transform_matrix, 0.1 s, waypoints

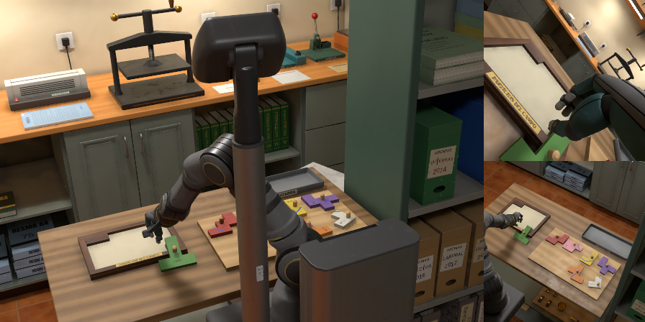R 516 203 939, 22 -1 -98, 97 14 21, 16, tips 12 25 104, 18 54 106, 3 54 105. Base. Camera -908 513 1851, 83 -34 -44, -39 -92 -5
matrix: -0.132 0.967 0.217 0.516 0.990 0.138 -0.012 0.203 -0.041 0.214 -0.976 0.939; gripper: 0.016; thumb: 0.012 0.025 0.104; index: 0.018 0.054 0.106; middle: 0.003 0.054 0.105
base: 0.000 0.000 0.000

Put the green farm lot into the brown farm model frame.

matrix: -0.144 0.948 0.285 0.498 0.989 0.151 -0.001 0.179 -0.044 0.282 -0.959 0.937; gripper: 0.024; thumb: 0.012 0.019 0.104; index: 0.018 0.059 0.106; middle: 0.003 0.059 0.105
